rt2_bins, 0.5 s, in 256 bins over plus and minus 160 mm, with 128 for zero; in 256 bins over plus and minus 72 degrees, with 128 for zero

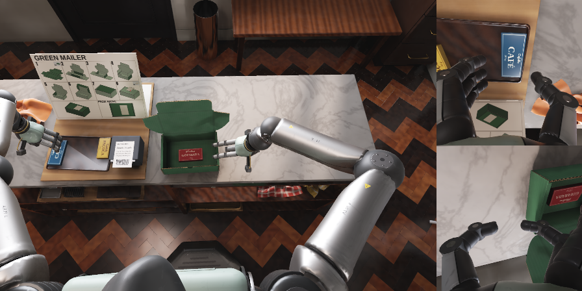R 550 -206 967, 20 21 -96, -4 98 21, 33, tips 0 -26 129, 23 102 129, 0 24 130, -23 102 129. L 612 567 967, -1 -1 -100, 10 100 -1, 71, tips 0 45 145, 23 -44 147, 0 -44 146, -23 -44 147. Base. Camera 156 -100 1940, 40 -2 -92, -4 -100 1

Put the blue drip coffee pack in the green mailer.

0 128 128 128 128 128 128 189 128 128 128 128 128 128 128 128 128 128 128 128 130 132 129 128 128 130 110 128 128 128 128 128 128 128 128 128 128 128 128 128 128 128
